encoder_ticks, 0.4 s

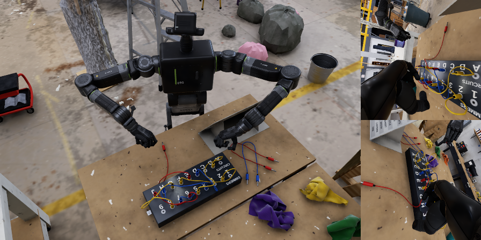R joints 63 78 -67 124 94 -53 -37, 372 -245 214, 20 -6 -98, 26 96 0, 17, tips 17 25 107, 17 70 108, 6 43 75, -10 40 67, -22 39 60. L joints 98 58 -102 109 119 -40 -81, 459 142 258, 49 -18 -86, 29 96 -4, 17, tips 17 -25 106, 17 -69 107, 7 -43 75, -10 -41 66, -22 -39 60. Torso joints 381. Base. Camera 1167 -92 1365, -64 2 -77, 7 100 -3
2767,2933,1283,3463,3117,1447,1629,17,17,25,107,17,70,108,6,43,75,-10,40,67,-22,39,60,3162,2711,883,3286,3407,1589,1126,17,17,-25,106,17,-69,107,7,-43,75,-10,-41,66,-22,-39,60,381,0,0,2048

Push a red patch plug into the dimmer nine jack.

2728,2842,1244,3368,3245,1358,1446,17,17,25,107,17,70,108,6,43,75,-10,40,66,-21,39,59,3276,2851,856,3350,3319,1530,1344,17,17,-24,106,16,-70,107,7,-44,75,-10,-41,66,-21,-39,60,381,0,0,2048
